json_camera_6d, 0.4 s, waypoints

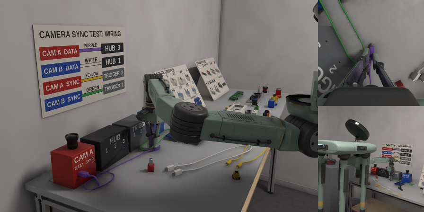R -20 149 1176, 1 97 24, 72 16 -67, 8. Base. Camera 1330, 0 -97 -25
{"arm": {"position": [-0.020, 0.149, 1.176], "rotation": [0.689, -0.178, 0.702, 0.725, 0.161, -0.670], "gripper": 0.008}, "base": [0.000, 0.000, 0.000]}

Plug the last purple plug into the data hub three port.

{"arm": {"position": [-0.011, 0.155, 1.168], "rotation": [0.689, -0.176, 0.703, 0.722, 0.085, -0.687], "gripper": 0.009}, "base": [0.000, 0.000, 0.000]}
